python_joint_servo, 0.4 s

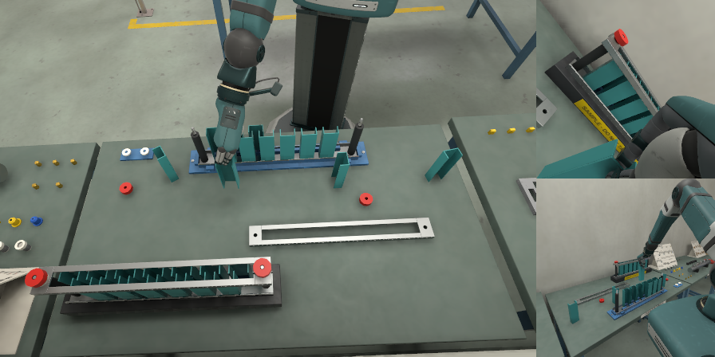R joints 7 43 95 -1 -24, 716 -86 194, 13 -27 -96, 98 20 7, 0, tips 15 38 125, 17 52 126, 6 44 69. Torso joints 736. Base. Camera 1047 154 773, -47 -19 -86, -32 95 -4
arm.servo_j([0.130, 0.744, 1.650, -0.019, -0.425])
arm.gripper.move(0.000)
arm.move_thumb(0.015, 0.038, 0.125)
arm.move_index(0.017, 0.052, 0.126)
arm.move_middle(0.006, 0.044, 0.069)
torso.move(0.736)
base.move(0.000, 0.000, 0.000)

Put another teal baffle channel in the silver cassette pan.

arm.servo_j([0.130, 0.649, 1.640, 0.088, -0.425])
arm.move_thumb(0.016, 0.042, 0.124)
arm.move_index(0.018, 0.049, 0.125)
